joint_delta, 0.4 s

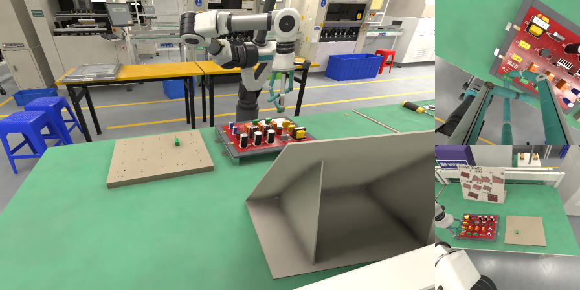R joints 145 44 -106 104 118 -88 151, 655 -177 74, 1 10 -99, -7 -99 -10, 37, tips 0 53 155, 11 2 199, -10 3 199. Torso joints 113. Base. Camera 1342 -657 398, -81 26 -53, 30 95 0

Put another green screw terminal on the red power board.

R480511492523477523508485t500500500i486498496m516497494 B500500500
